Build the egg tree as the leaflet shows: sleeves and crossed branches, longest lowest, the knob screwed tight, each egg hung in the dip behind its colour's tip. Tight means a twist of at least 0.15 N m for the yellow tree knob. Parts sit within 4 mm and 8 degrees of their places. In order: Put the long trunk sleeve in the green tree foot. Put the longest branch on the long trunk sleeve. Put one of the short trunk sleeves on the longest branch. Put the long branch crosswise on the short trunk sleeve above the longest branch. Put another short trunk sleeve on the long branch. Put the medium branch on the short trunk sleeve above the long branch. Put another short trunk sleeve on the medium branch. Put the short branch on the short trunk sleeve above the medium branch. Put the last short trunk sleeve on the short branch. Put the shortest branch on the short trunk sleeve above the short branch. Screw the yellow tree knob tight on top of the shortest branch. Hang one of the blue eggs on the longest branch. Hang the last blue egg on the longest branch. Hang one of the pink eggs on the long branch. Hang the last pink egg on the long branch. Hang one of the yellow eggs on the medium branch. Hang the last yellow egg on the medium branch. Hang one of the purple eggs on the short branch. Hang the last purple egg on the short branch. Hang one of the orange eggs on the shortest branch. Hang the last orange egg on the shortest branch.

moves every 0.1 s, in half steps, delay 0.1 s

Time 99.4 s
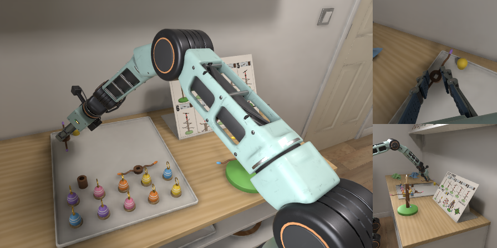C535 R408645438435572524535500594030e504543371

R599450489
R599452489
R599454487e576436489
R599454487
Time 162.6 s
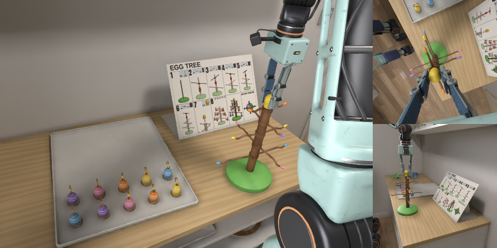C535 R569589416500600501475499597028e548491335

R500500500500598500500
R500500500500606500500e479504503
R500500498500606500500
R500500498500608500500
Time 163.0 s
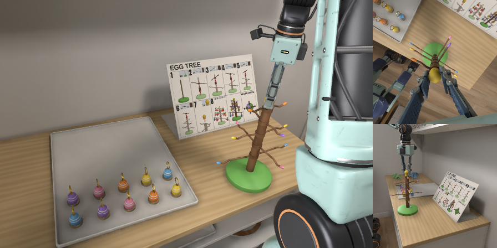C535 R569589417500600501541499591027e545491336

R500500498500608500500
R500500498500608500500
R500500498500606500500
R500500498500608500500e475506504
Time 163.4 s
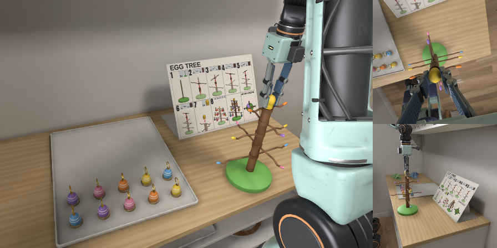C535 R569589417500600501594500533027e542492337

R498500498500606500500
R498500498500608500500
R500500498500608500500
R498500500500608500500
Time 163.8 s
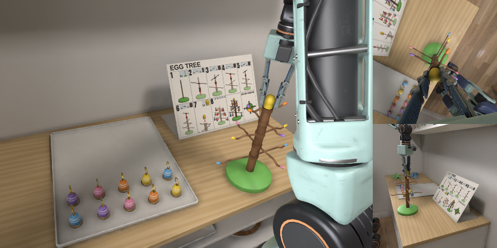C535 R569589417500600501593500464027e537493338

R498500500500602500500e466512509
R498500498500576500500
R498500500500550500500
R498500500500538500500
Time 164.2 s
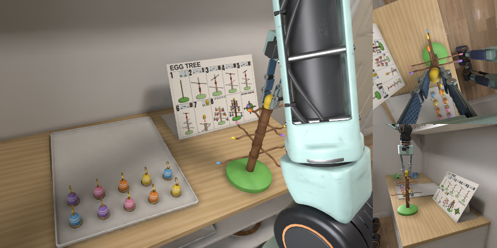C535 R569589416500600501537501407027e531496340

R498500500500536500500
R498500500500536500500
R498500500500540500500
R498500500500564500500
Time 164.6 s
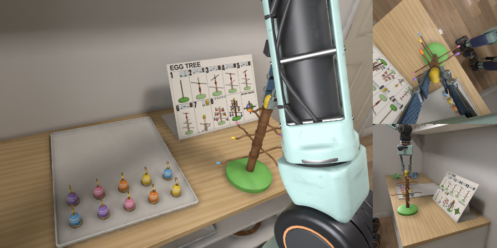C535 R569589416500600501509501400027e529497341

R498500500500590500500e462520512
R498500500500604500500
R498500500500604500500
R498500500500576500500
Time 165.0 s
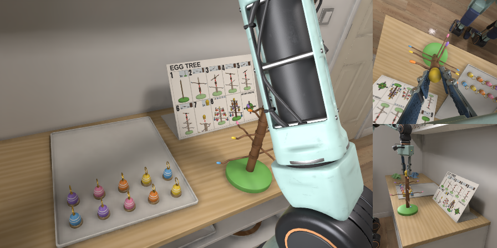C535 R569589416500600501450501413027e522501344

R498500500500550500500
R498500500500538500500
R498500500500536500500
R498500500500534500500
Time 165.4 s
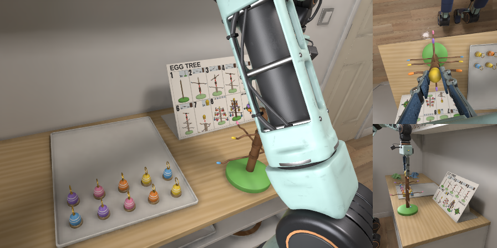C535 R569589416500600501419501442027e517504346

R500502500500536500500
R500502500500542500500
R500502500500546500500e480522513
R500502502500530500500
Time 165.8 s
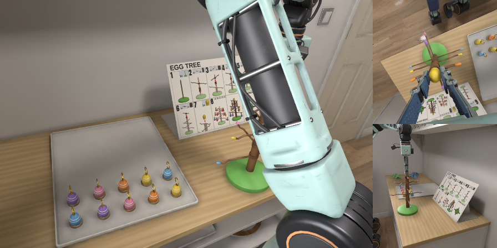C535 R569589416500600501404500471027e514507347

hold
hold
R500502500500512500500
R500502500500526500500
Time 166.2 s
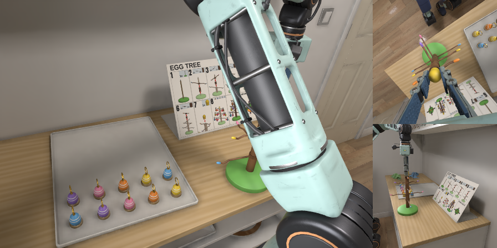C535 R569589416500600501401500484027e512509349

R500502500500534500500
R500502500500534500500
R500502500500530500500
R500502500500524500500
